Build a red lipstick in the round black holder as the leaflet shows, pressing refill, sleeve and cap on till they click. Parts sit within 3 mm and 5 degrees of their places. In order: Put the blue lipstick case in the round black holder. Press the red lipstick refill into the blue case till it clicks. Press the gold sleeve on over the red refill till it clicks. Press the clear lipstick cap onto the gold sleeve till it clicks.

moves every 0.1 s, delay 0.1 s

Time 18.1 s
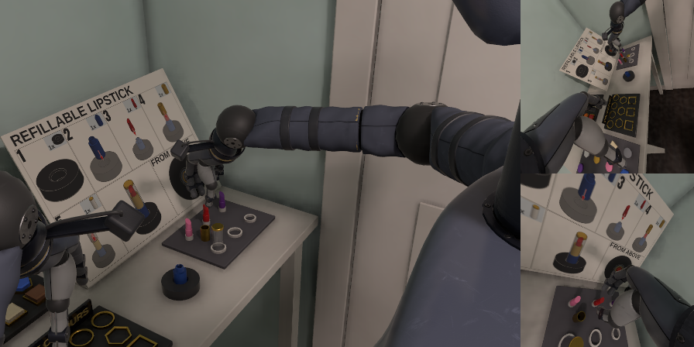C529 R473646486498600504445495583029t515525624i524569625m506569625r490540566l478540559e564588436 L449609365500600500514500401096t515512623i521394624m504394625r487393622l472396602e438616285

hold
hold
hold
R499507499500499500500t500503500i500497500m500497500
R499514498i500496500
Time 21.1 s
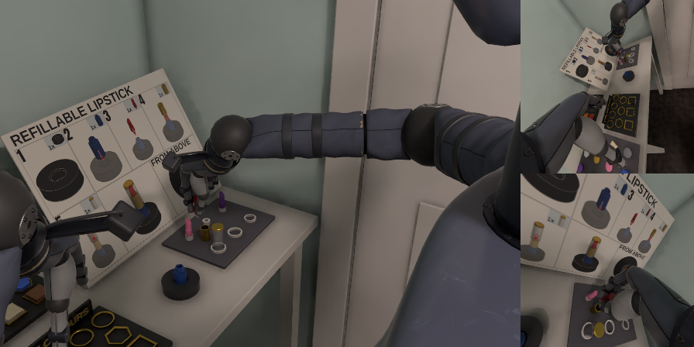C529 R471644471497600505445495583004t515537624i524553625m506558625r490540559l479540553e566588436 L449609364500600500514500401096t515512623i521394624m504394625r487393622l472396602e438616285

R490500454499501499500
R492501455t500513495r499501499l500501499
R494503457
R496506468t500511496i499495498m500492496r499502499e492511495
R497508480500500500500t500509497i499496499m500493497
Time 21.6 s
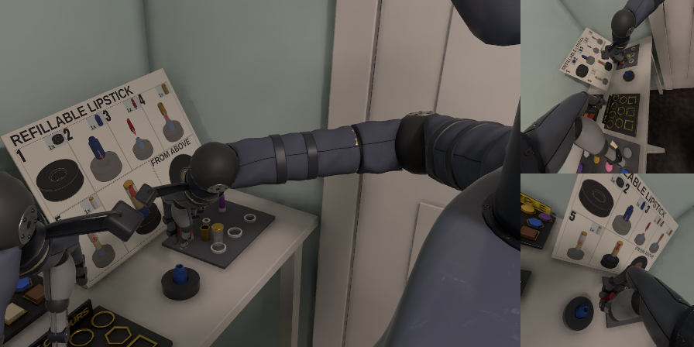C529 R467645446498600504446495584003t515537624i524553625m506558626r490541556l478541551e562591435 L449609364500600500514500401096t515512623i521394624m504394625r487393622l472396602e438616285

R498506490
Ri499497499
hold
hold
R501501500
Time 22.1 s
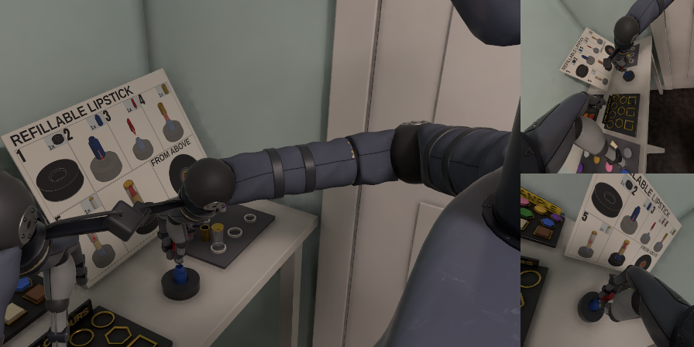C529 R466647440498600504446495584004t515537624i524553626m506558626r490543556l478542551e560594433 L449609365500600500514500401096t515512623i521394624m504394625r487393622l472396602e438616285

R502503500501500500500
R502505500
R501505500
R500505501
R500505501
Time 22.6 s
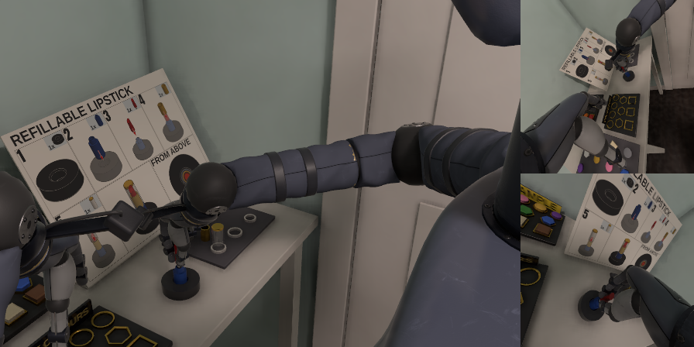C529 R466649440498600505446495584004t515537624i524553626m506558626r490543556l478542551e560595433 L449609365500600500514500401096t515512623i521394624m504394625r487393622l472396602e438616285

hold
hold
hold
R500501499
R501503499
R500505499
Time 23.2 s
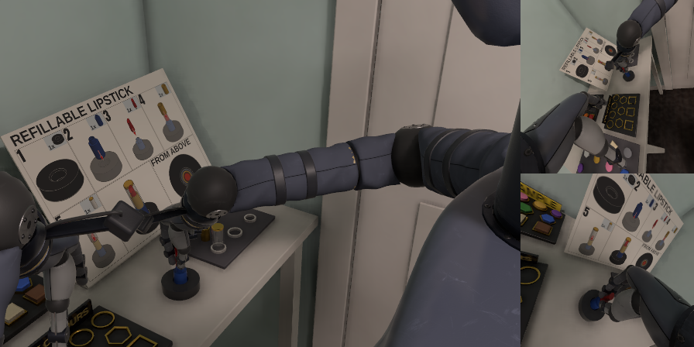C529 R466650441498600505446495584004t515537624i524553626m506558626r490543556l478542551e560595433 L449609365500600500514500401096t515512623i521394624m504394625r487393622l472396602e438616285

R500506500
R500506500t499511497m500492497
R501504500t499512496i499496498m500491496
R501499500t499514496i499495498
R501495500
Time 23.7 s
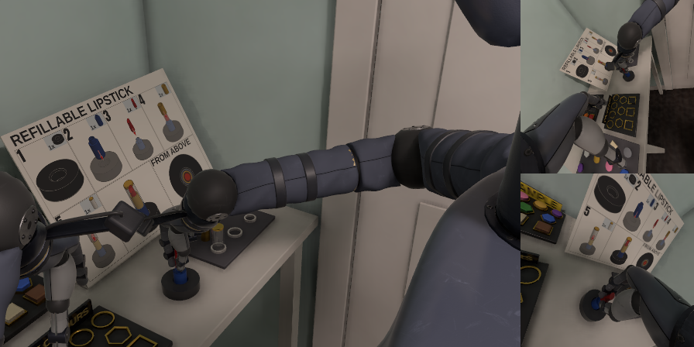C529 R466651441498600506446494584003t515537624i524553625m507558626r490543556l478542551e560596433 L449609364500600500514500401096t515512623i521394624m504394625r487393622l472396602e438616285

R501494500t499512496i499497499
Rt500509496i499498499m499492496
hold
Rt500510497
hold
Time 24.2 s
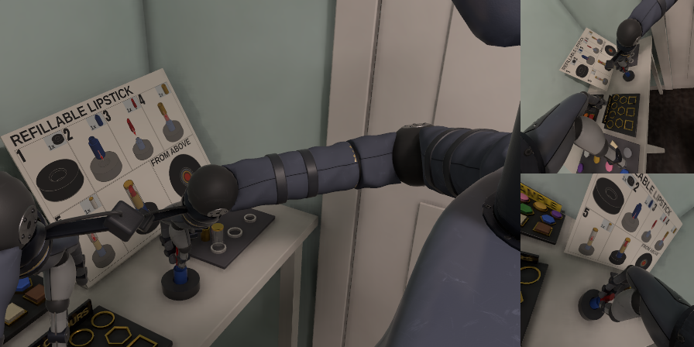C529 R467649440498600505446495584004t515536624i524553625m507558626r490543556l478542551e561595433 L449609364500600500514500401096t515512623i521394624m504394625r487393622l472396602e438616285

hold
hold
R500504500
R500507500
R500506499
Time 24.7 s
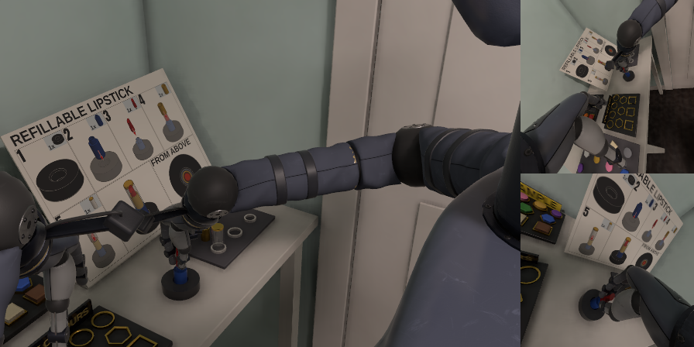C529 R467650441498600505446495584004t515537624i524553625m506558626r490543556l478542551e561595433 L449609364500600500514500401096t515512623i521394624m504394625r487393622l472396602e438616285

hold
Rt500511496m499491496
R501502500t500513496i499496499
Rt500510497i499497499m500493497
R501501500t500503499i500499500m500497499
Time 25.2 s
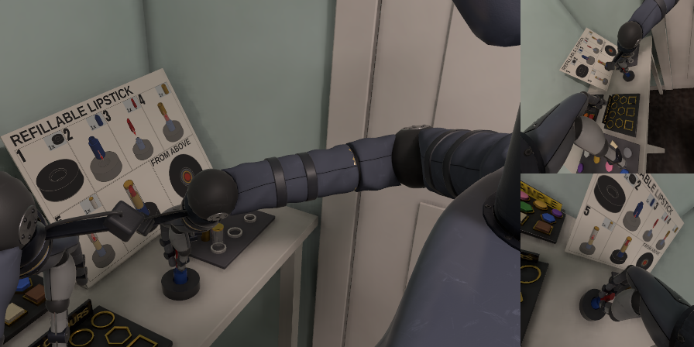C529 R466651440498600506446494584003t515537624i524553625m506558626r490543556l478542551e561596433 L449609364500600500514500401096t515512623i521394624m504394625r487393622l472396602e438616285

R501500500t500499500i500501500m500501500
Rt500497500i500502500m500502500
R500498500t500496500i500504500m500503500
R500493500t500496500i500505500m500504500
R500486501t500492500i500512500m500509500r500500503l500499501
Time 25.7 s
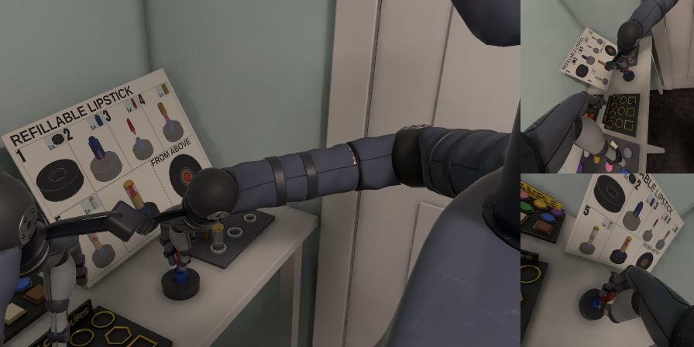C529 R467650441498600505446495584010t515533624i524557625m506561626r490543556l478542551e561596433 L449609365500600500514500401096t515512623i521394624m504394625r487393622l472396602e438616285

R501477506500502500500t500493500m500506499r500499504l501498505
R503472513500505500500r500498507l500499504
R506480523500511500500r500499504l500499503
R507492532500516500500r500501503l500500502
R507498535500517500500r500500502
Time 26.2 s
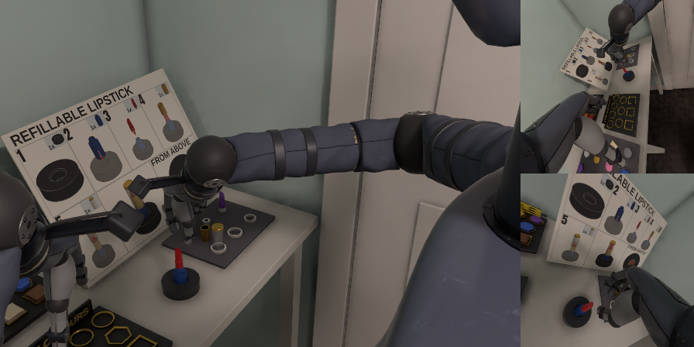C529 R469640448499600505457495590027t515526624i524568625m506568625r490541562l478540556e561591435 L449609364500600500514500401096t515512623i521394624m504394625r487393622l472396602e438616285

R506499534500517500500r500500502l501500502
R507499532500518500500
R508500531500518501500r500500502l500500502
R507504533500517501500r500499501
R506508534500516500500r500499501l500500501
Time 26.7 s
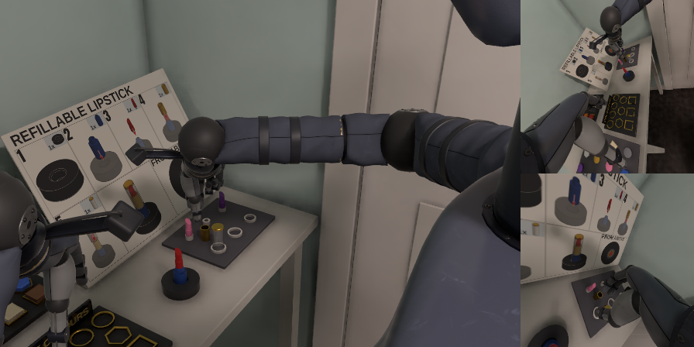C529 R472640467500600505489495599027t515526624i524568625m506568625r490541565l478540559e557590434 L449609364500600500514500401096t515512623i521394624m504394625r487393622l472396602e438616285

R504514524500511500500
R502518511
R502513503501501500500
hold
hold
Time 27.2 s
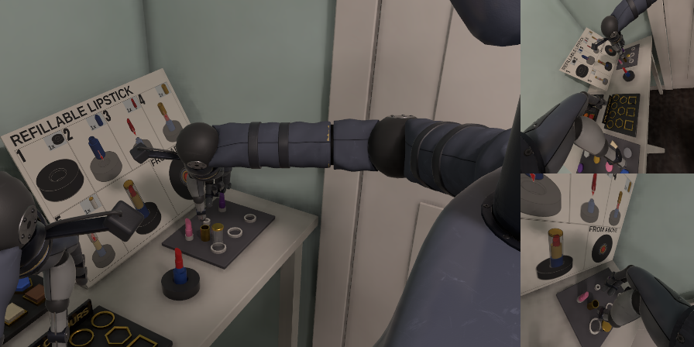C529 R474646476500600505502495600027t515526624i524568625m506568625r490540566l478540559e553591433 L449609365500600500514500401096t515512623i521394624m504394625r487393622l472396602e438616285

hold
R499507500
R499514500
R500518499
R501519500
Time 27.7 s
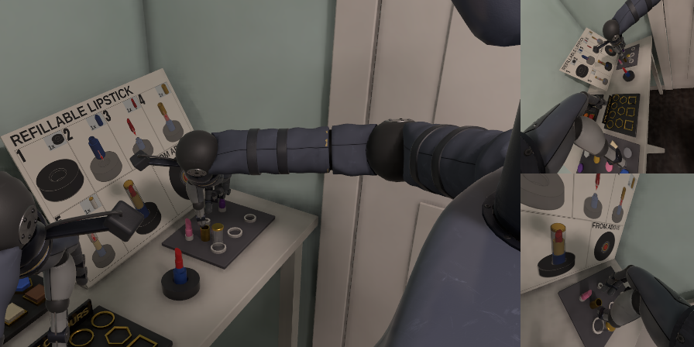C529 R474650475500600505502495600027t515526624i524568625m506568625r490540566l478540559e553593432 L449609365500600500514500401096t515512623i521394624m504394625r487393622l472396602e438616285

R501519500
R500516500
R500509500
hold
hold
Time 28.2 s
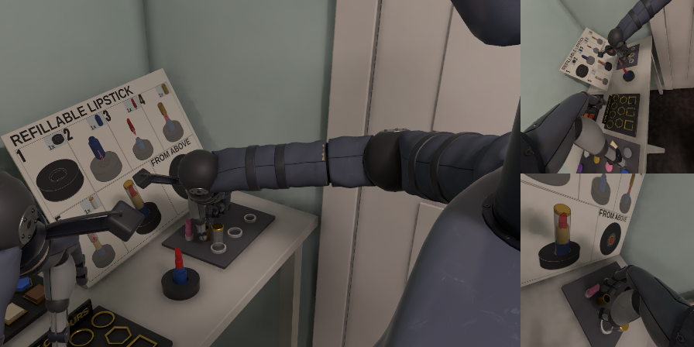C529 R474658475500600505502495600027t515526624i524568625m506568625r490540566l478540559e552596431 L449609365500600500514500401096t515512623i521394624m504394625r487393622l472396602e438616285

hold
R501500500t500508500i500495500m500493500
Rt500510500m500490500
R501501500t500504500i500495500m500496500
Rt500504500i500495500m500496500
Rt500501500i500499500m500499500
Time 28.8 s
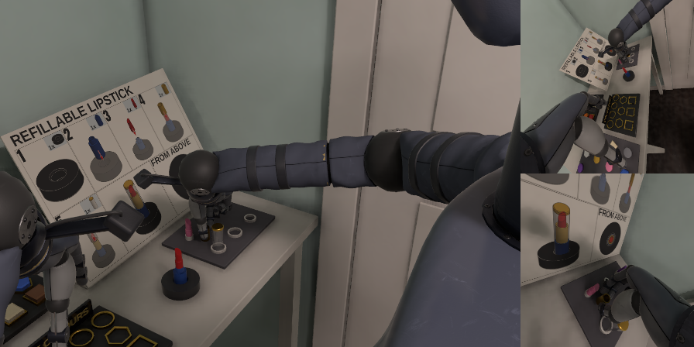C529 R474658475500600505502495600015t515532625i524562625m506562625r490540566l478540559e552596431 L449609365500600500514500401096t515512623i521394624m504394625r487393622l472396602e438616285

Rt501507498i499498499m500497499r500500499
R500499500t501512496i499496498m500495497r500500497l501500498
R500493500t501515495i499493498m500493497
R500485500i499493498m500492497r500500497l501501497
R500475498r500500497
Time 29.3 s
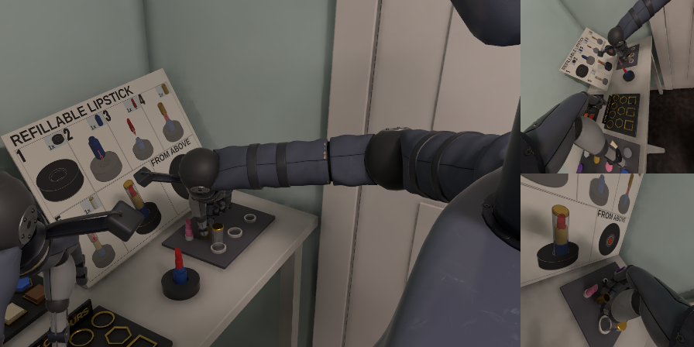C529 R474656476500600505502495600011t515535624i524561625m506561625r490540563l479540557e552596431 L449609365500600500514500401096t515512623i521394624m504394625r487393622l472396602e438616285

R500467494t501514495l501500498
R499461488500497500500i499493498m500492497r500500497l500500498e506489506
R496460482500494500500t501515495l500500498
R495469474500490499500m499491496r500501497l500500498
R493480467501486500500r500501497l500501498
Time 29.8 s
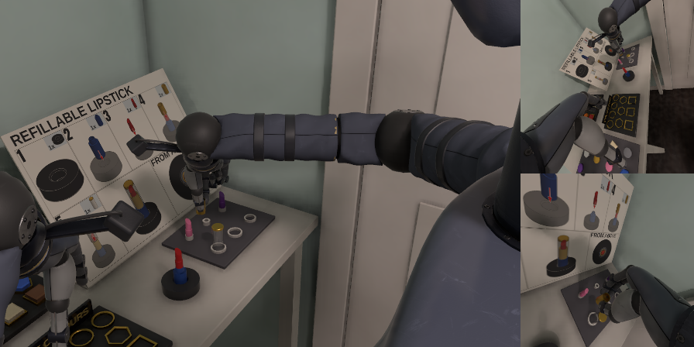C529 R473637469500600505496495600010t515535624i524561625m507560625r490540559l479540554e555590434 L449609365500600500514500401096t515512623i521394624m504394625r487393622l472396602e438616285

R492490463501484500500
R491496461500484500500
R490501460499486500500i498493497m500492497r500501499l500501499
R490505461500488500500
R492507469500492500500
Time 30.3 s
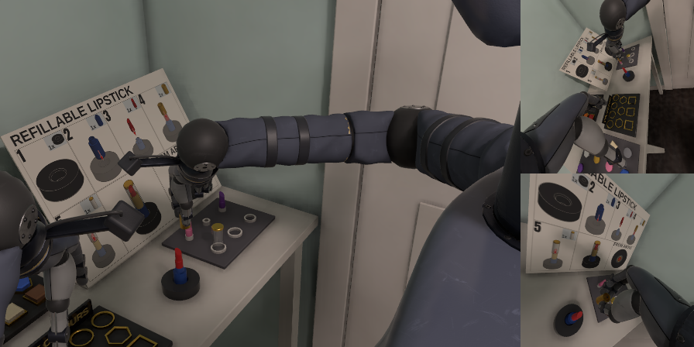C529 R469634448498600506468493595010t515535624i524560625m505560625r490541557l478542552e558589435 L449609365500600500514500401096t515512623i521394624m504394625r487393622l472396602e438616285

R494508480r500502499
R497506491
hold
hold
hold
R500502500500500499500
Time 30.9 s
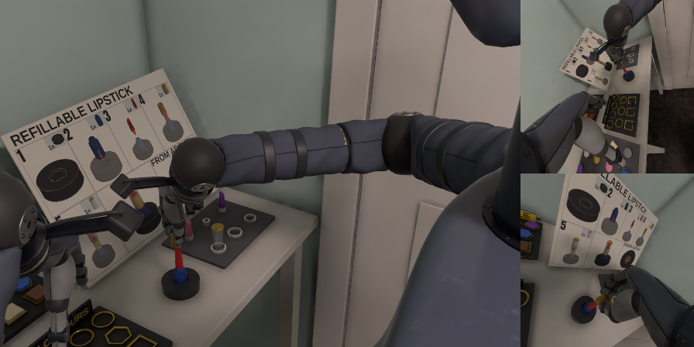C529 R466637441498600506464493593010t515535624i524560625m506560625r490543556l478542551e556591434 L449609365500600500514500401096t515512623i521394624m504394625r487393622l472396602e438616285

R501504499
R501506499
R500507500
R500507500
R501507500
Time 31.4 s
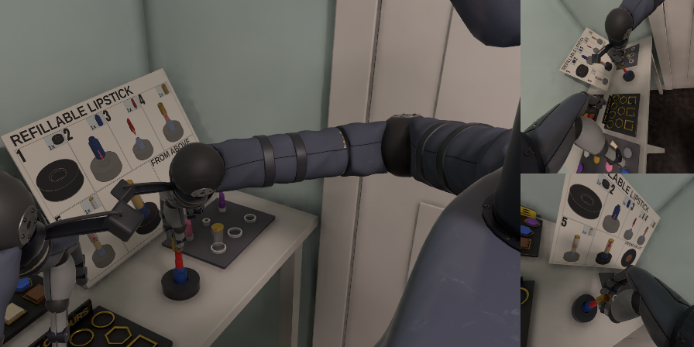C529 R467639441499600506464494593010t515535624i524560625m506560625r490543556l478542551e556592434 L449609365500600500514500401096t515512623i521394624m504394625r487393622l472396602e438616285

R501504500t500514495m500492496
hold
hold
R499505500
R499511500
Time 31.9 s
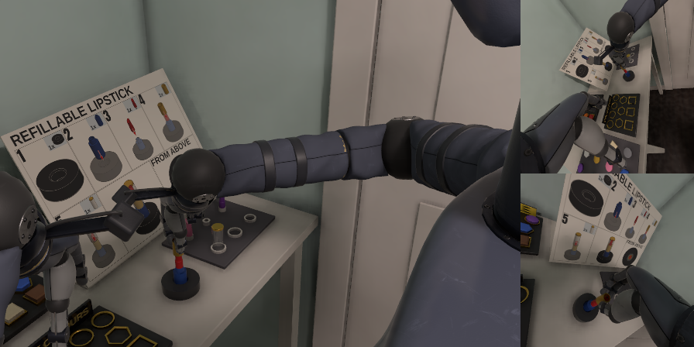C529 R467641441499600506464494593010t515535624i524560625m506559625r490543556l478542551e556592433 L449609365500600500514500401096t515512623i521394624m504394625r487393622l472396602e438616285

R500513500
R500512500
R500511500
R500509500
R500508500
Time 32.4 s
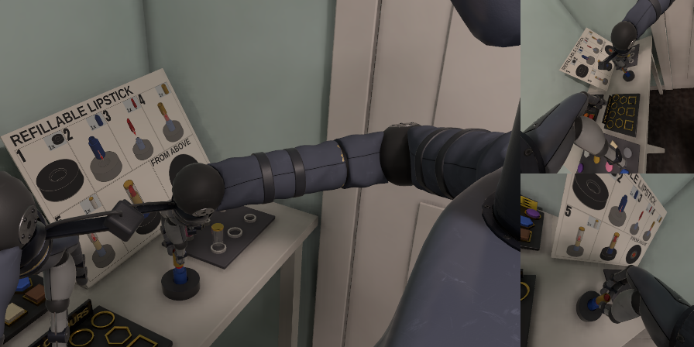C529 R467647441499600506464494593010t515535624i524560625m506559625r490543556l478542551e556595432 L449609365500600500514500401096t515512623i521394624m504394625r487393622l472396602e438616285

R500507500
R500507500
R500506500
R501505500
R500503500
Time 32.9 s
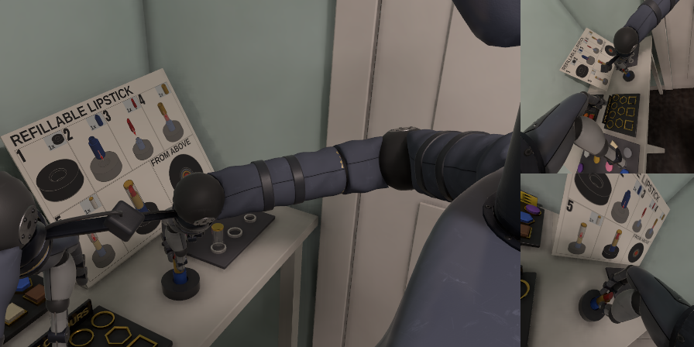C529 R466651441498600506464494593010t515535624i524560624m506559625r490543556l478542551e556596432 L449609364500600500514500401096t515512623i521394624m504394625r487393622l472396602e438616285

R500499500
R500494501
R500494501
hold
hold
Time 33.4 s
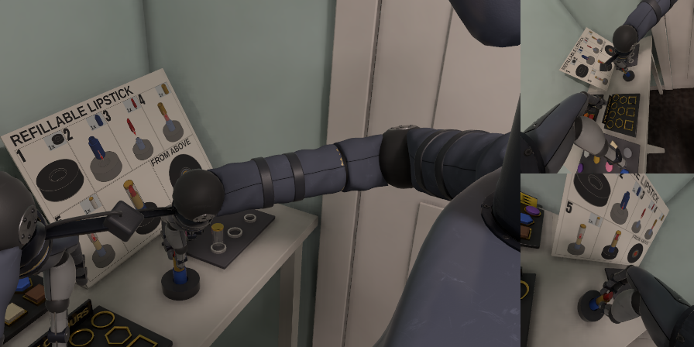C529 R466649441499600506464494593010t515535624i524560624m506559625r490543556l478542551e556595432 L449609365500600500514500401096t515512623i521394624m504394625r487393622l472396602e438616285

hold
hold
R500503500
R500505500e500506498
R500504500
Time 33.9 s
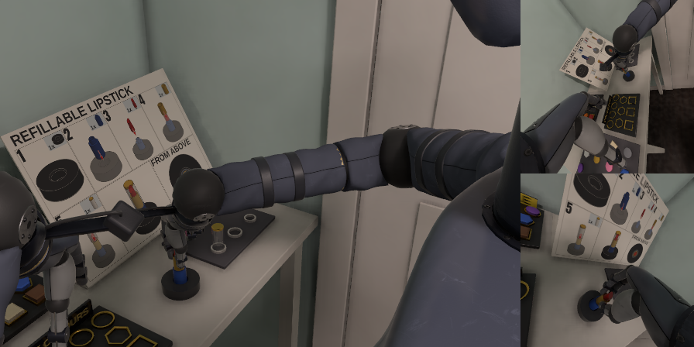C529 R466649441499600506464494593010t515535624i524560624m506559625r490543556l478542551e556595432 L449609365500600500514500401096t515512623i521394624m504394625r487393622l472396602e438616285

R500502500
hold
hold
R500500500t500508498i499497500m500496499
R500499500t500499500i500499500m500499500
